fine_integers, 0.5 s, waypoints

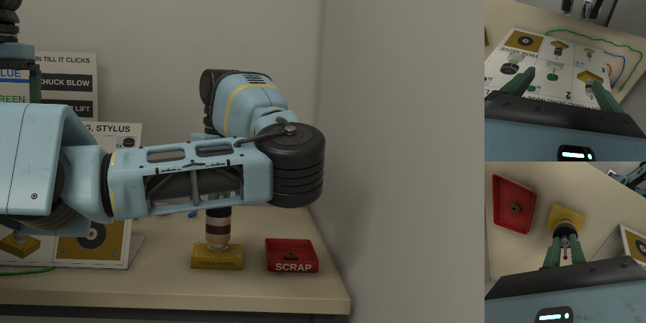R 383 -473 1041, -1 0 -100, -59 80 0, 19. L 360 -65 1196, 0 0 -100, 0 100 0, 110. Base. Camera -581 -514 1289, 98 0 -18, 0 -100 4
38305,-47293,104096,9798,-29788,-20,1884,36021,-6525,119594,-19,31414,-15,11000,0,0,0

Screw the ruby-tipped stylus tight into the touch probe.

38326,-47300,104103,-8070,-30251,58,0,36020,-6512,119589,-21,31415,-17,11000,4,1,-2
